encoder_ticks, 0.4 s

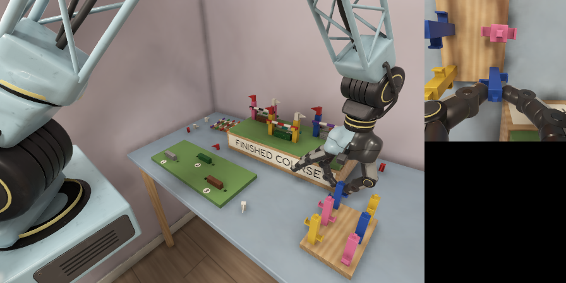R joints 38 43 13 101 -11 38 -110, 649 -317 110, 0 4 -100, 1 100 4, 14, tips 0 -20 175, 30 122 159, 0 17 178, -30 123 159. Torso joints 500. Base. Camera 114 -432 544, 56 66 -50, 72 -69 -12
2486,2534,2193,3202,1922,2483,800,14,0,-20,175,30,122,159,0,17,178,-30,123,159,500,0,0,2048

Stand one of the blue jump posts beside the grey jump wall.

2487,2507,2200,3208,1927,2505,801,0,0,-11,172,30,111,168,0,3,173,-30,113,166,500,0,0,2048
